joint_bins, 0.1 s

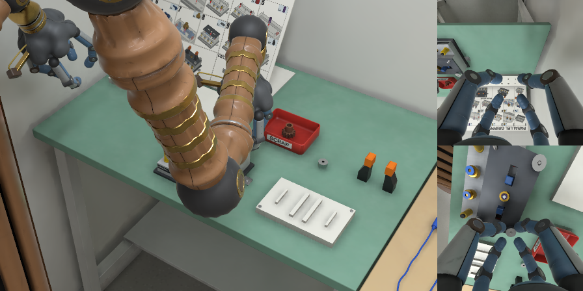R joints 31 15 -63 93 14 -99 51, 568 -55 91, 0 2 -100, 95 -31 -1, 31, tips 0 -25 179, 26 0 178, 0 25 179, -25 0 179. L joints 9 -37 3 144 3 -79 -48, 380 304 221, 46 6 -88, -72 61 -33, 50, tips 0 35 179, 35 0 179, 0 -35 179, -34 0 179. Torso joints 645. Base. Camera -348 -800 1102, 56 50 -66, 67 -74 0

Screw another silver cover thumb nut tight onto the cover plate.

130 130 124 128 130 128 117 41 128 128 128 128 128 128 128 128 128 128 128 128 128 128 128 128 128 128 128 64 128 128 128 128 128 128 128 128 128 128 128 128 127 128 128 128
